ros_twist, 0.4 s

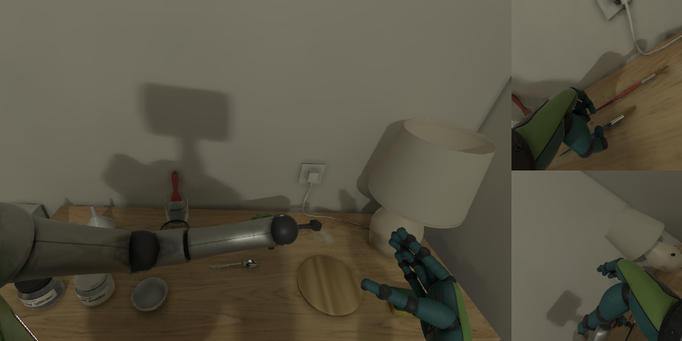R 499 -122 350, -2 98 17, 99 0 14, 96, tips 15 -12 123, 21 106 124, 4 106 125, -13 107 122, -28 104 102. L 627 196 32, 7 12 -99, -54 -83 -14, 14, tips 17 -27 106, 17 -68 108, 6 -43 74, -10 -40 66, -22 -39 59. Camera 162 -132 662, 63 55 -55, 69 -72 8

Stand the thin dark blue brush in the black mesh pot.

right_twist: {linear: {x: 0.000, y: 0.000, z: 0.000}, angular: {x: 0.00, y: 0.00, z: 0.00}}
right_gripper: {position: 0.096}
right_thumb: {thumb_x: 0.000, thumb_y: 0.000, thumb_z: 0.000}
right_index: {index_x: 0.000, index_y: 0.000, index_z: 0.000}
right_middle: {middle_x: 0.000, middle_y: 0.000, middle_z: 0.000}
right_ring: {ring_x: 0.000, ring_y: 0.000, ring_z: 0.000}
right_little: {little_x: 0.000, little_y: 0.000, little_z: 0.000}
left_twist: {linear: {x: -0.003, y: -0.002, z: -0.050}, angular: {x: 0.00, y: 0.00, z: 0.02}}
left_gripper: {position: 0.014}
left_thumb: {thumb_x: 0.000, thumb_y: 0.000, thumb_z: 0.000}
left_index: {index_x: 0.000, index_y: 0.000, index_z: 0.000}
left_middle: {middle_x: 0.000, middle_y: 0.000, middle_z: 0.000}
left_ring: {ring_x: 0.000, ring_y: 0.000, ring_z: 0.000}
left_little: {little_x: 0.000, little_y: 0.000, little_z: 0.000}
